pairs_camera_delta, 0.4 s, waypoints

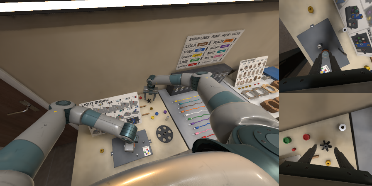R 102 64 949, 0 65 76, 99 9 -8, 76. L -51 351 638, 0 64 77, 7 -76 64, 30. Base. Camera 811, 0 -64 -76

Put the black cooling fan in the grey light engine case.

R: position x=+2 y=+9 z=+14 | L: position x=-1 y=+3 z=+5 rotation rx=+0.1 ry=+0.0 rz=+0.0 grip=-7 | base forward=+0 left=+0 turn_left=+0.0
